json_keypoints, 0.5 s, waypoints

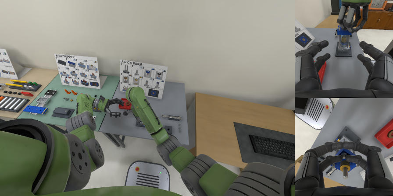R 424 119 149, 0 -1 -100, 77 64 0, 0, tips 18 -7 130, 18 4 130, -18 12 131, -18 -12 131. L 461 259 160, 0 -97 -26, -100 0 0, 72, tips 18 44 147, 18 -44 147, -18 -43 147, -18 44 146. Base. Camera 105 13 830, 58 8 -81, 14 -99 0
{"right": {"points": [424.3, 119.5, 269.1, 416.7, 112.2, 149.2, 432.0, 125.1, 149.1], "thumb": [18.2, -7.2, 130.0], "index": [18.4, 4.0, 130.0], "middle": [-18.4, 11.6, 130.8], "ring": [-18.4, -11.9, 131.0]}, "left": {"points": [460.7, 374.7, 190.5, 414.6, 258.7, 159.8, 506.8, 258.7, 159.8], "thumb": [18.4, 44.0, 146.6], "index": [18.4, -44.2, 146.7], "middle": [-18.4, -43.4, 146.9], "ring": [-18.4, 44.3, 146.4]}, "base": [0.0, 0.0, 0.000]}

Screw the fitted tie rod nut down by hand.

{"right": {"points": [431.4, 122.4, 269.1, 422.3, 119.2, 149.1, 441.6, 124.4, 149.2], "thumb": [18.1, 0.3, 124.9], "index": [18.4, -8.5, 121.5], "middle": [-18.4, -3.6, 121.8], "ring": [-18.4, 4.3, 121.5]}, "left": {"points": [461.1, 374.1, 191.1, 414.2, 258.4, 160.0, 506.9, 257.9, 160.0], "thumb": [18.4, 43.9, 146.6], "index": [18.4, -44.3, 146.7], "middle": [-18.4, -43.7, 146.9], "ring": [-18.4, 43.9, 147.2]}, "base": [-0.2, -0.3, 0.000]}
